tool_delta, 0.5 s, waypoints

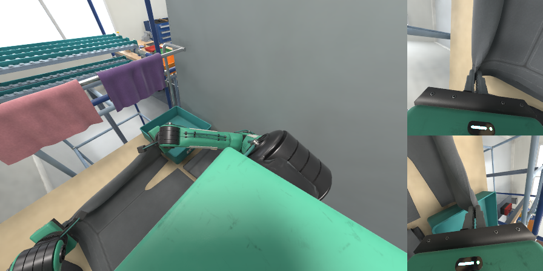R -234 512 416, -54 71 45, -54 -71 46, 5. L -512 603 85, -54 71 45, 54 70 -46, 5. Base. Head -50 48. Camera 693, 0 74 67, 100 0 0

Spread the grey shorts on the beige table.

R500500500501500500499 L500500500500500500496
